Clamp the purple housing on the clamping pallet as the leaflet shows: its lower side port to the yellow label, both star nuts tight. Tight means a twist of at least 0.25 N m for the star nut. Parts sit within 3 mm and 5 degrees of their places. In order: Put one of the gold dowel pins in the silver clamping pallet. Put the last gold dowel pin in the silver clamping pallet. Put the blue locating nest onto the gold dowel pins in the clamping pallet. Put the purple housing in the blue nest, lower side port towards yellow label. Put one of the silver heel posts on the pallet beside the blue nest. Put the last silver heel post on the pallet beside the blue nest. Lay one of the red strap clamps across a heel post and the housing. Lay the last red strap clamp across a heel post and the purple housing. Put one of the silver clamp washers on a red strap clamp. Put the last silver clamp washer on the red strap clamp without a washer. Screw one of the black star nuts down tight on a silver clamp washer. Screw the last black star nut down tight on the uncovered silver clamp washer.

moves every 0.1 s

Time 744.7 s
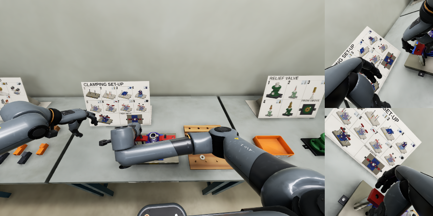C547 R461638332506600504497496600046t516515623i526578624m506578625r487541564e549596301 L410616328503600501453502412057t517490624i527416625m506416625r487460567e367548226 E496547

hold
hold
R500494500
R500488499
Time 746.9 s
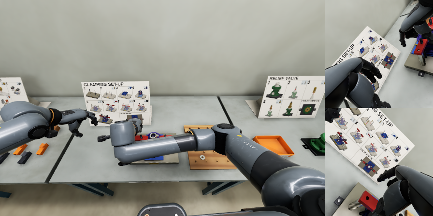C547 R464629332506600504497496600061t517493623i528597625m506544575r487541566e551593302 L410616328503600501453502412057t517490624i527416625m506416625r487460567e367548226 E496547

R535486507500501500500t500512501i499488497
R546490511i499488491
R551495516499501500500i499487486e548493494
R552498519499502501500t500501496i499489488e550491491
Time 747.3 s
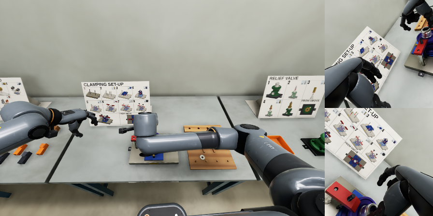C547 R484625337505600503498497600042t517503624i527580614m506544575r487541566e568592301 L409616328503600501453502412057t517490624i527416625m506416625r487460567e367548226 E496547

R552500521500502501500t500506491i499491493e549490487
R553503517500502501500t501511484i500497497e548490481
R553505510500502501500t500510486i500497499e547489476
R554508500500502501500t500509492e547488470
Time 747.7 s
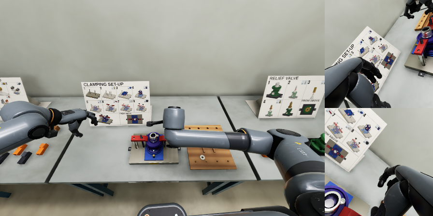C547 R508627343503600503501497600027t517515609i526574609m506544575r487541566e590587292 L410616328503600501453502412057t517490624i527416625m506416625r487460567e367548226 E496547

R554511490500502501500t500499502i500496499e546486465
R551513482500502501500t500505501i499492498m500500497r500500498e543484461
R547516477500502501500t500502499i500499500m500501500r500499500e538481459
R544519474500502500500t501508496i500497499m500500499r500500499e533478459
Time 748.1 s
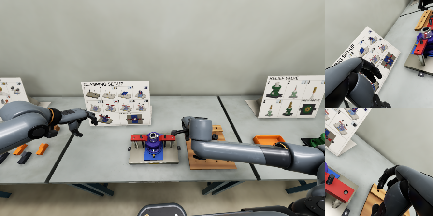C547 R530633335501600503504496600020t517519609i526569608m506544574r487540566e609580275 L409616328503600501453502412057t517490624i527416625m506416625r487460567e367548226 E496547

R542521471500502500500t501513495i500493497m500500497r500500497
R541524471t499500499i500503501m500500501r500500501
R540527473500501501500t499496501
R535530478
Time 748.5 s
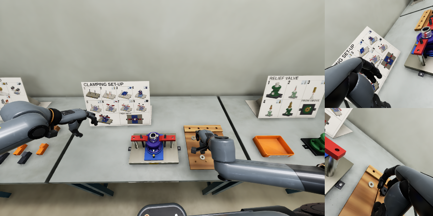C547 R547644322501600504506496600019t517522607i526571609m506544575r487540566e619568257 L410616328503600501453502412057t517490624i527416625m506416625r487460567e367548227 E496547

R527533483499501500500
R517531489
R508526494
R503517498
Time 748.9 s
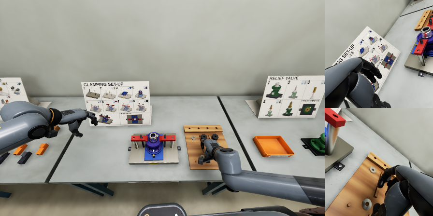C547 R554657318501600503506497600021t517520608i526572609m506544575r487540567e621568251 L410616328503600501453502412057t517490624i527416625m506416625r487460567e367548226 E496547

R500507499
hold
hold
hold
R502510500e499503502
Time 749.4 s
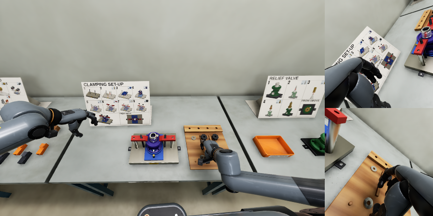C547 R554658318501600503507497600021t517520608i526572609m506544575r487540567e620570251 L410616328503600501453502412057t517490624i527416625m506416625r487460567e367548227 E496547

R504519499
R503523499
R501524498
R500518499
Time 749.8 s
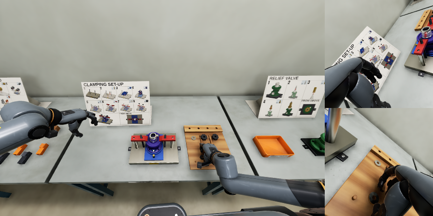C547 R555667317501600503507497600021t517520608i526572609m506544575r487540567e619575251 L409616328503600501453502412057t517490624i527416625m506416625r487460567e367548226 E496547

R500510500
R500504500
hold
R500500500
hold
Rt500503500i500497500
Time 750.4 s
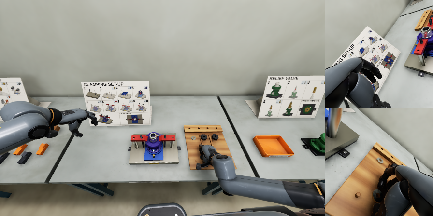C547 R555670317501600503507497600021t517520608i526572609m506544575r487540567e618577251 L410616328503600501453502412057t517490624i527416625m506416625r487460567e367548227 E496547

Rt500505500i499495500
hold
Rt500503500i499495500
Rt500502500i499495500
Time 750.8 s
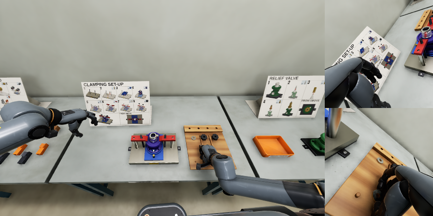C547 R555670317501600503507497600014t517525608i526567609m506544575r487540567e618577251 L410616328503600501453502412057t517490624i527416625m506416625r487460567e367548227 E496547

Ri499495500
Rt500502500i499495500
Rt500500499i500499499
Rt501502499i500497498m500500498r500500498
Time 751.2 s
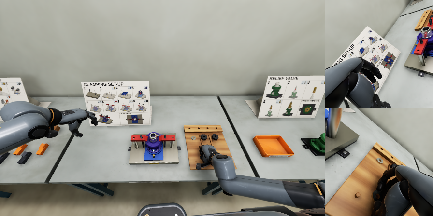C547 R555670317501600503507497600011t517526608i525563610m506544575r487540567e618577251 L410616328503600501453502412057t517490624i527416625m506416625r487460567e367548227 E496547

Rt501505498i500496497m500500497r500500497
Rt501502499i500498499
Rm500500497r500500497
Rt500501499m500500497r500500497
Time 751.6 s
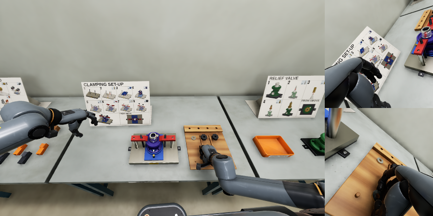C547 R555670317501600503507497600010t517527607i525563609m506544571r487540563e618577251 L410616328503600501453502412057t517490624i527416625m506416625r487460567e367548227 E496547

Rm500500497
Rm500500497r500501498
R500499500
R500497500
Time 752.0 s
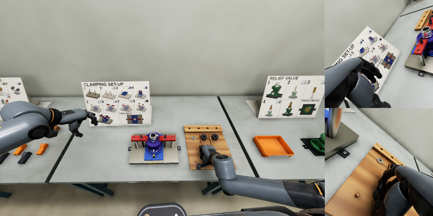C547 R555670317501600503507497600010t517527607i525563609m506544568r487541561e618577251 L410616328503600501453502412057t517490624i527416625m506416625r487460567e367548227 E496547

R500494500t500503499i499495498
R500491499t500504499i499494498m500500499r500501499
R500489499m500500498r500501498
R500487499t501506498i500493497r500501498
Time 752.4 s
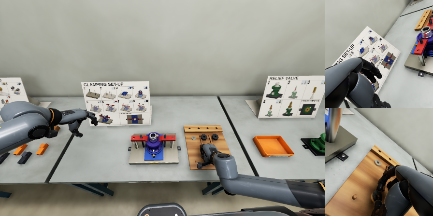C547 R555665317501600503507497600010t517527608i525563609m506544566r487542559e619575250 L410616328503600501453502412057t517490624i527416625m506416625r487460567e367548227 E496547

R500483500i499493497m500501498r500501498
R500482500m500501498
R500488500
hold
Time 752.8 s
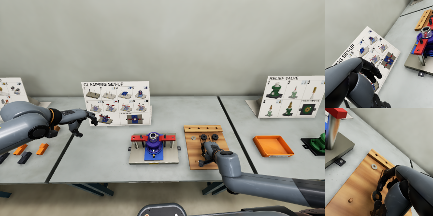C547 R555660317501600503507497600010t517527608i525563609m506545564r486543558e620570250 L410616328503600501453502412057t517490624i527416625m506416625r487460567e367548227 E496547

hold
hold
R498491502
R496481504501499500500e502488505
R491473508501498500500e502486508
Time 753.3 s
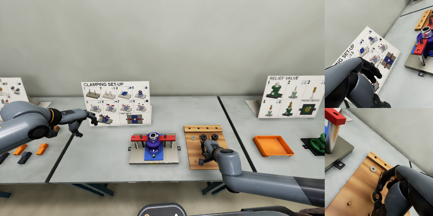C547 R554655318501600504506496600010t517527608i525562609m506545564r486543558e621567251 L409616328503600501453502412057t517490624i527416625m506416625r487460567e367548227 E496547

R483467513501498500500e500491512
R475467519501497500500e496503517
R468471523501496500500
R465475527501495500500
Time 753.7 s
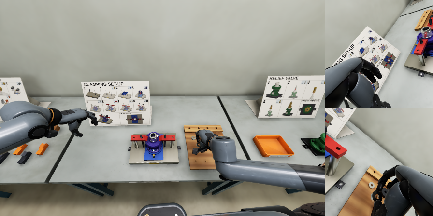C547 R544642326500600505501495600010t517527608i525562609m506545564r486543558e619568259 L410616328503600501453502412057t517490624i527416625m506416625r487460567e367548227 E496547

R463478529502494501500
R461480528502493501500
R459481525503493500500e478518534
R456483520504492501500e476515533
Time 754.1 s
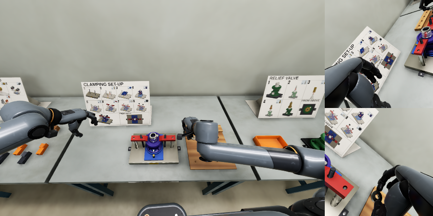C547 R526633338499600508491492599010t517527608i525562609m506545564r486543558e611578273 L409616328503600501453502412057t517490624i527416625m506416625r487460567e367548226 E496547

R454484515503490501500
R453485506503489501500
R452487496504490502500
R452490487504491502500
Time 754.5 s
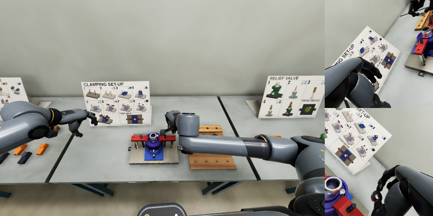C547 R505626341496599513476487596010t517527608i525562609m506545564r486543558e599585285 L410616328503600501453502412057t517490624i527416625m506416625r487460567e367548226 E496547

R453492482503492501500e471513520
R452495480502493501500e467513519
R452498482502494502500e463514517
R455502487501495502500
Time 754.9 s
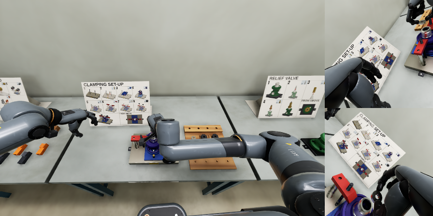C547 R483624334493598516466482593010t517527608i525562609m506545564r486543558e584591293 L410616328503600501453502412057t517490624i527416625m506416625r487460567e367548227 E496547

R462506493501497501500
R473509497501498500500
R485510499
R494507500500499501500
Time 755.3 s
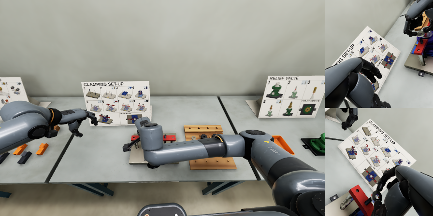C547 R471627332492598517463482591010t517527608i525562609m506545564r486543558e573595296 L410616328503600501453502412057t517490624i527416625m506416625r487460567e367548226 E496547

R500503500
hold
hold
R499500499499500500500
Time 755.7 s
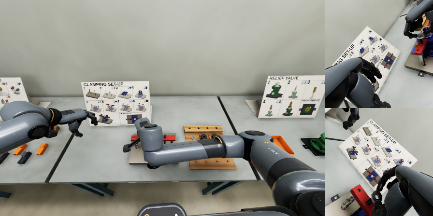C547 R470628332491598517463481591010t517527608i525562609m506545564r486543558e573595296 L409616328503600501453502412057t517490624i527416625m506416625r487460567e367548226 E496547

R499501498
R499502498
R500503499
R500503499
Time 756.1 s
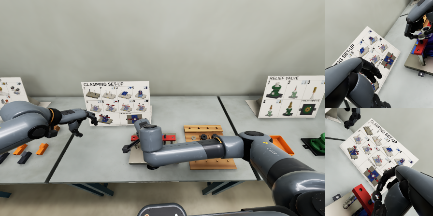C547 R470629331491598516463482591010t517527608i525562609m506545564r486543558e573596296 L410616328503600501453502412057t517490624i527416625m506416625r487460567e367548226 E496547

R500502500
R500502501
hold
R500501501
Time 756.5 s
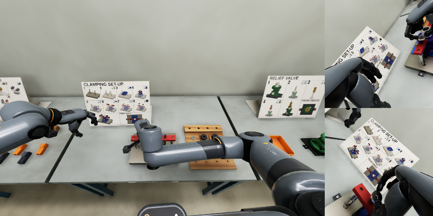C547 R470630332491598516463482591010t517527608i525562609m506545564r486543558e573596296 L410616328503600501453502412057t517490624i527416625m506416625r487460567e367548226 E496547

hold
R499500501499500499500
R499501501498500499500
R500502502495500498500e497495505
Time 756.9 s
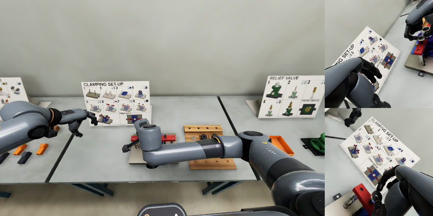C547 R470631332492599514463484591010t517527608i525562609m506545564r486543558e572596296 L410616328503600501453502412057t517490624i527416625m506416625r487460567e367548226 E496547

R500502501492500497500
R500502501492500497500
R500503501492500497500
R500503500494500497500
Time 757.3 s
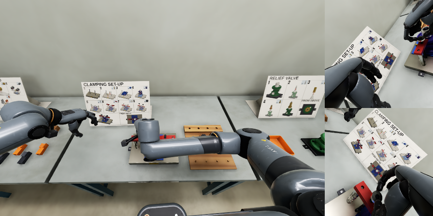C547 R470632332496600502462497593010t517527608i525563609m506545564r486543558e570594298 L410616328503600501453502412057t517490624i527416625m506416625r487460567e367548226 E496547

R500502500
R500501500499500500500
hold
hold
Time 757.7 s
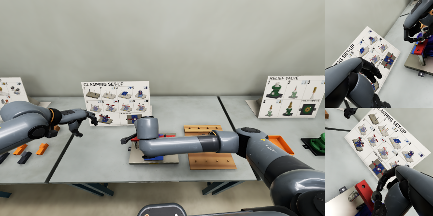C547 R470633332498600499462500593010t517527608i525563609m506545564r486543558e570594298 L410616328503600501453502412057t517490624i527416625m506416625r487460567e367548226 E496547

R500504499
R500508499
R500508500
R500506500
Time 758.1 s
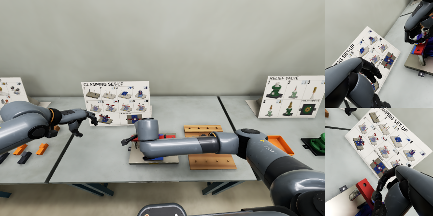C547 R470636332498600499462500593010t517527608i525563609m506545564r486543558e570595298 L410616328503600501453502412057t517490624i527416625m506416625r487460567e367548226 E496547

R500504500
R500503500
hold
hold
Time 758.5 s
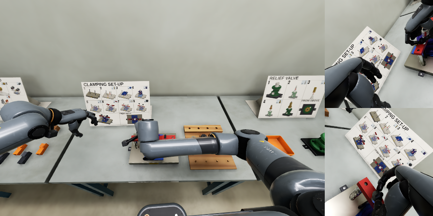C547 R470637332498600499462500593010t517527608i525563609m506545564r486543558e570595297 L410616328503600501453502412057t517490624i527416625m506416625r487460567e367548226 E496547

hold
Rt501503499i500496499r500500499
Rt501500500i500499500r500500499
Rt500499500i500501500r500500501
Rt500498500i500502500r500500501
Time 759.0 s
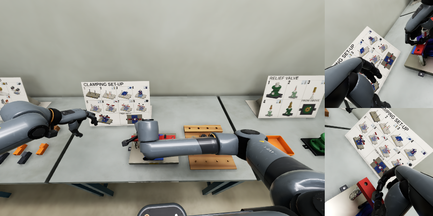C547 R470637332497600499462500593010t517527608i525563610m506545564r486543557e570595297 L410616328503600501453502412057t517490624i527416625m506416625r487460567e367548226 E496547

Rt499497500i500503500
Rt500493500i501508500m500499504r500499503
Ri501508499m500500506r500498506
Rt501497499m500500506r500498507
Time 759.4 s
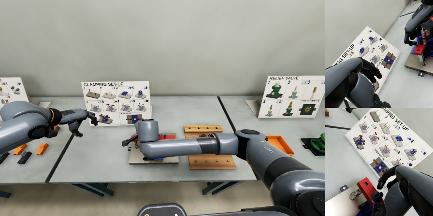C547 R470637332498600499462500593020t517521608i526570610m506544568r487542561e570595297 L410616328503600501453502412057t517490624i527416625m506416625r487460567e367548226 E496547

Rm500500506
Rm500499505r500499503
hold
Rr500500501
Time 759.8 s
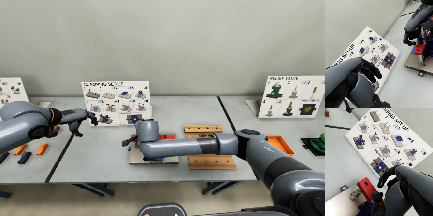C547 R470637332498600499462500593021t518520607i526572609m506544574r487540566e570595297 L410616328503600501453502412057t517490624i527416625m506416625r487460567e367548226 E496547

hold
hold
R500491500
R502481500500499500500
R510473502500496500500
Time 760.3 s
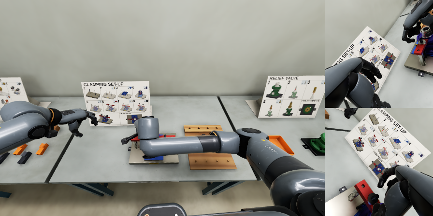C547 R471631333497600499461500592021t518520607i526572609m506544574r487540566e570594298 L410616328503600501453502412057t517490624i527416625m506416625r487460567e367548226 E496547

R521471505500492500500e525481504
R537480509500486500500
R549492512500481500500
R552501512500476500500 L502499500
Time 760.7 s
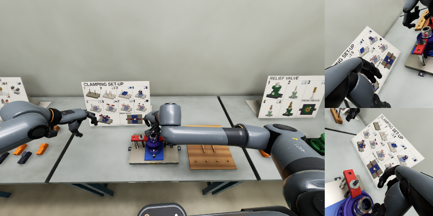C547 R487624337498600499440499580021t518520607i526572609m506544574r487540566e587585295 L410616328503600501453502412057t517490624i527416625m506416625r487460567e367548226 E496547

R549505511500472499500
R544508509500470500500
R539510509500469500500
R537512510500468500500
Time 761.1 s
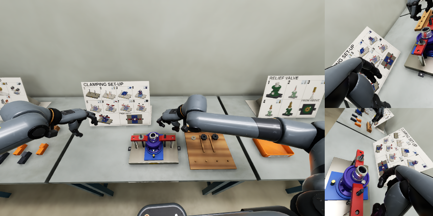C547 R505628340499600500410499544021t518520607i526572609m506544574r487540566e605570287 L410616328503600501453502412057t517490624i527416625m506416625r487460567e367548227 E496547

R536512510499469501500 L499500500
R536512509499469501500
R536513509500469500500
R536517509500469500500
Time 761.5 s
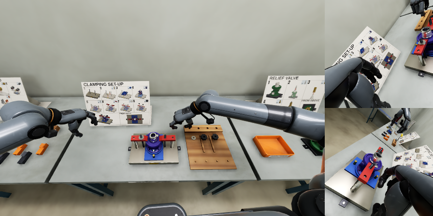C547 R521634343499600500400499499021t518520607i526572609m506544574r487540566e608562286 L409616328503600501453502412057t517490624i527416625m506416625r487460567e367548226 E496547

R536521508499469501500
R538527508499471501500
R539532508499475500500
R534535506499481499500
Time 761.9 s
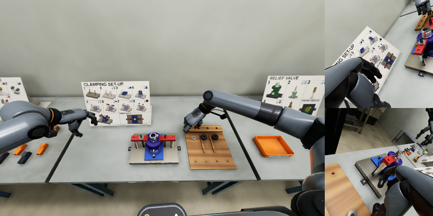C547 R537646346497600498409497460021t518520607i526572609m506544574r487540566e604568288 L410616328503600501453502412057t517490624i527416625m506416625r487460567e367548226 E496547

R525534504500486500500 L501500500
R514530502500491500500
R506522501500495499500e490508507
R501511501 L499500499
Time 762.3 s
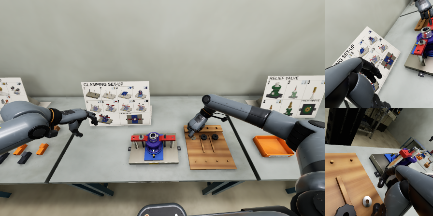C547 R543658347497600498414497449021t518520607i526572609m506544574r487540566e600574291 L410616328503600501453502412057t517490624i527416625m506416625r487460567e367548227 E496547

R499502501500499499500
hold
hold
R501510498
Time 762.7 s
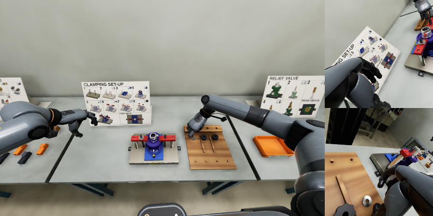C547 R543658347498600498415497448021t518520607i526572609m506544574r487540566e599574291 L410616328503600501453502412057t517490624i527416625m506416625r487460567e367548226 E496547

R501520497
R500525497
R500524499
R500518499
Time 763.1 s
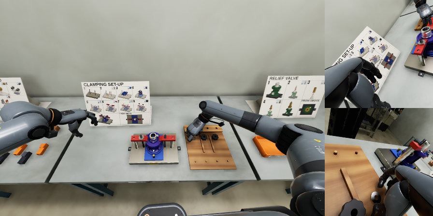C547 R543669346498600497414497448021t518520607i526572609m506544574r487540566e596580292 L410616328503600501453502412057t517490624i527416625m506416625r487460567e367548226 E496547

R500510500 L500500500
R500504500
hold
hold
Rt500505500i500495500
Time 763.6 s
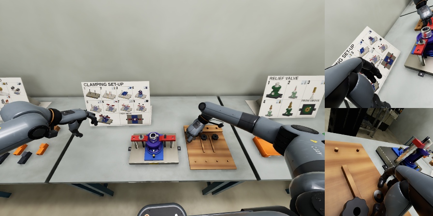C547 R543670346498600498414497448021t518520607i526572609m506544574r487540566e595581292 L410616328503600501453502412057t517490624i527416625m506416625r487460567e367548226 E496547

hold
hold
Ri500495500
Rt500501500i500495500
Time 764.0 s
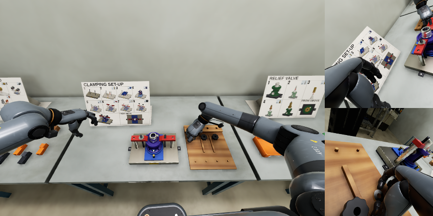C547 R543670346498600498414497448013t518525607i526566609m506544574r487540566e595581292 L410616328503600501453502412057t517490624i527416625m506416625r487460567e367548226 E496547

Rt500502500
Rt500499500i500499500
Rt500501499i500498499m500500499r500500499
Rt500504499i500496498m500500497r500500497
Rt501505499i500495498
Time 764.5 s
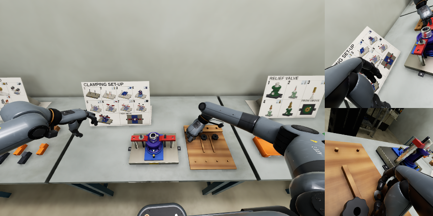C547 R543670346498600498414497448011t517526607i525564608m506544573r487540565e595581292 L410616328503600501453502412057t517490624i527416625m506416625r487460567e367548226 E496547

Rm500500497r500500497
Rt501506499i500494498m500500497r500500497
R500501500m500500497
Rm500500497r500500497
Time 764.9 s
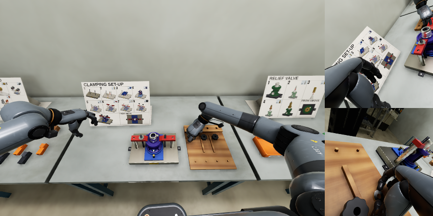C547 R543670346498600498414497448010t518527608i525564609m506544569r487540562e595581292 L410616328503600501453502412057t517490624i527416625m506416625r487460567e367548227 E496547

R500500500m500500497
R500498500m500500497r500501497
R500495500
R500493500m500500497r500501498
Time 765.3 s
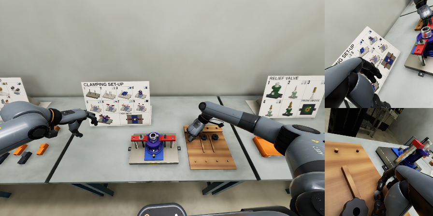C547 R543669346498600498414497448010t517527608i525563609m506544566r487541558e596580291 L410616328503600501453502412057t517490624i527416625m506416625r487460567e367548226 E496547

R499490500t501505498m500501498r500501498
R499487500t501503498i500497499r500501499
R500485500t501502498m500500501r500500501
R500482500m500500502r500500502e507489500
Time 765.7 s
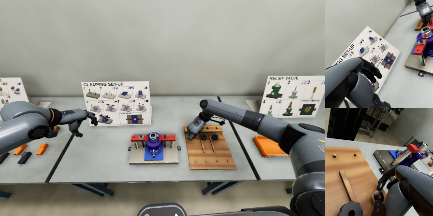C547 R543664346498600498414497448010t517527608i525564609m506545564r487542557e598578291 L410616328503600501453502412057t517490624i527416625m506416625r487460567e367548226 E496547

R500485500m500500503e505490501
Rm500500502r500500502
hold
R500500500
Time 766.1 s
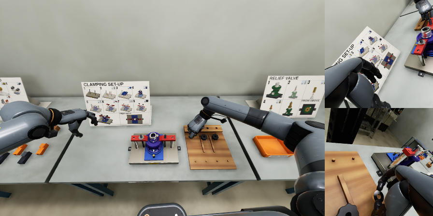C547 R543660346498600498414497448010t517527608i525564609m506544567r487542560e599575291 L410616328503600501453502412057t517490624i527416625m506416625r487460567e367548226 E496547

hold
R499495500500502500500
R497486500500506500500
R491477502499512501500
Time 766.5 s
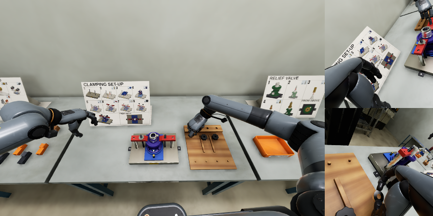C547 R542656346498600498411497454010t517527608i525564609m506544567r487542560e601574290 L410616328503600501453502412057t517490624i527416625m506416625r487460567e367548226 E496547

R481470503498519501500
R476469504498525501500
R474472504498529501500m500500501
R475478502498531502500t501503499i500496498m500499500e512484491
